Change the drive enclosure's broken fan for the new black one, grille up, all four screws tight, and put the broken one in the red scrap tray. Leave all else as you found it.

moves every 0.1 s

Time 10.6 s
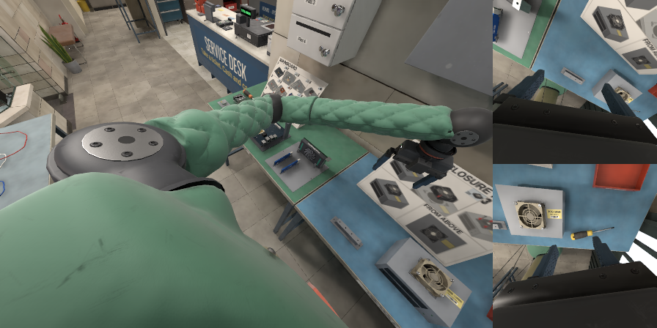C555 R673633221500600501578500437065e648468161 L624622321501600501581499441110e521602386 E545555

L494499490500498500500 B512512493
L495499489 B512513493
L495499489500499500500 B511513493
L494498489500499500500 B511512493
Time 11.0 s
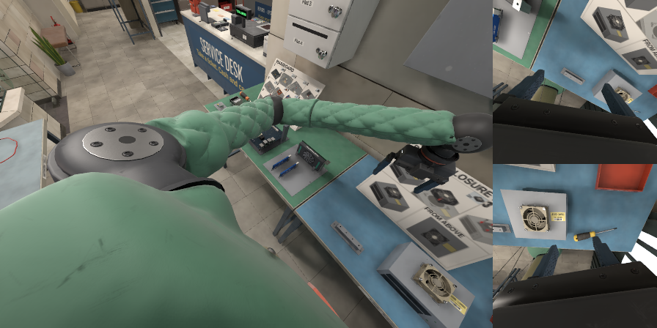C555 R673633220500600501578500437065e648468161 L622623316501600501582500443110e522603384 E545555

L494498489500498500500 B512512493
L495499490 B511512494
L496499490500499500500 B511512494
L495498490500499500500 B510511494
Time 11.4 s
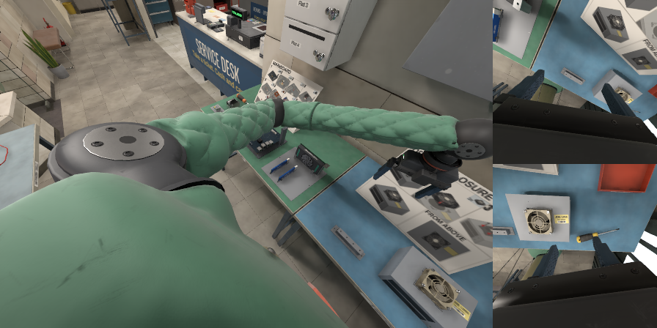C555 R673633221501600501578500437065e648468162 L621622312501600501583500444110e524604383 E545555

L495498491 B510511494
L495499490500499500500 B510511494
L496499491500498500500e505500497 B510511494
L496499492 B509510494
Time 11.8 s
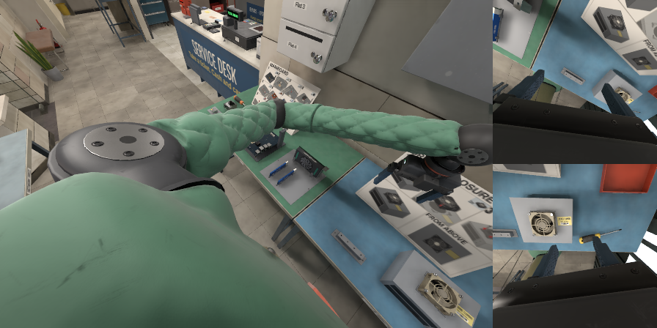C555 R673633221500600501578500437065e648467162 L620623308501600501584500446110e525605382 E545555

L496498492 B509510494
L496498491500499500500 B509509495
L496498491 B509509495
L496499492 B508509495
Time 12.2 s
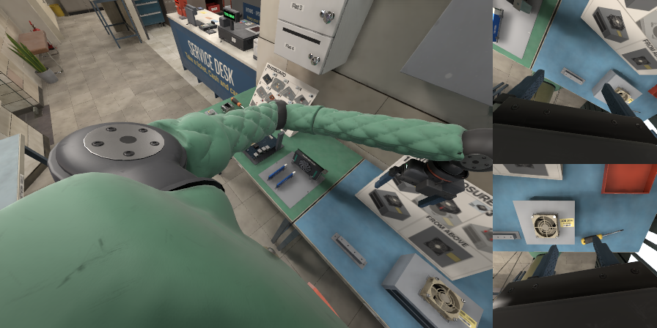C555 R673633221500600501578500437065e648467162 L619622305501600501585500447110e526605381 E545555

L496499493500499500500 B507509496
L496498494 B507508496
L496498494 B507507496
L497499494500499500500 B506507496
